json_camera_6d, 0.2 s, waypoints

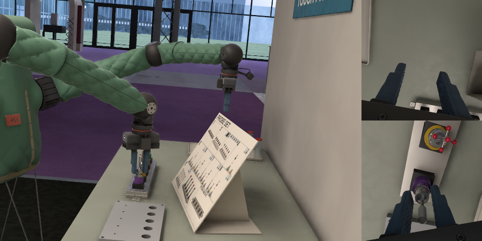R -134 158 1526, -8 98 19, 90 -1 43, 26. L 179 -50 1857, -8 98 19, -4 18 -98, 46. Base. Camera 1375, 8 -98 -19
{"right": {"position": [-0.134, 0.158, 1.526], "rotation": [-0.427, -0.200, 0.882, 0.901, -0.013, 0.434], "gripper": 0.026}, "left": {"position": [0.179, -0.050, 1.857], "rotation": [0.996, 0.087, -0.021, -0.036, 0.184, -0.982], "gripper": 0.046}, "base": [0.000, 0.000, 0.000]}

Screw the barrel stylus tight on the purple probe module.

{"right": {"position": [-0.134, 0.158, 1.525], "rotation": [-0.813, -0.171, 0.556, 0.577, -0.110, 0.809], "gripper": 0.026}, "left": {"position": [0.179, -0.050, 1.857], "rotation": [0.996, 0.087, -0.020, -0.036, 0.184, -0.982], "gripper": 0.046}, "base": [0.000, 0.000, 0.000]}
